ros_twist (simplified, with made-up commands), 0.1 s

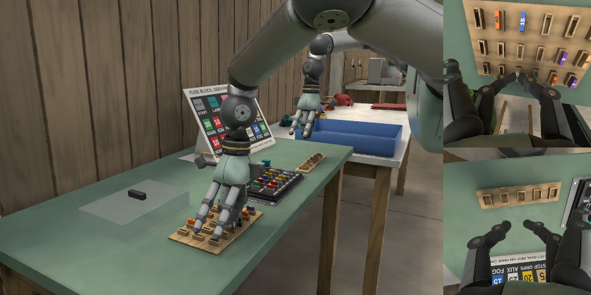R 416 -269 101, 2 12 -99, 18 98 12, 20, tips 0 -20 145, 23 96 135, 0 18 146, -23 103 129. L 489 327 33, 2 12 -99, -17 -98 -12, 0, tips 0 9 144, 23 -97 134, 0 -7 146, -23 -96 135. Base. Camera 262 951 373, 36 -90 -26, -93 -37 -1

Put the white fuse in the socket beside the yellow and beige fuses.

right_twist: {linear: {x: 0.000, y: 0.000, z: 0.000}, angular: {x: 0.00, y: 0.00, z: 0.00}}
right_gripper: {position: 0.020}
right_thumb: {thumb_x: 0.000, thumb_y: 0.000, thumb_z: 0.000}
right_index: {index_x: 0.000, index_y: 0.000, index_z: 0.000}
right_middle: {middle_x: 0.000, middle_y: 0.000, middle_z: 0.000}
right_ring: {ring_x: 0.000, ring_y: 0.000, ring_z: 0.000}
left_twist: {linear: {x: -0.004, y: -0.045, z: 0.072}, angular: {x: 0.00, y: 0.00, z: 0.00}}
left_gripper: {position: 0.000}
left_thumb: {thumb_x: 0.000, thumb_y: 0.000, thumb_z: 0.000}
left_index: {index_x: 0.000, index_y: 0.021, index_z: 0.009}
left_middle: {middle_x: 0.000, middle_y: 0.000, middle_z: 0.000}
left_ring: {ring_x: 0.000, ring_y: 0.018, ring_z: 0.006}
cmd_vel: {linear: {x: 0.000, y: 0.000}, angular: {z: 0.00}}
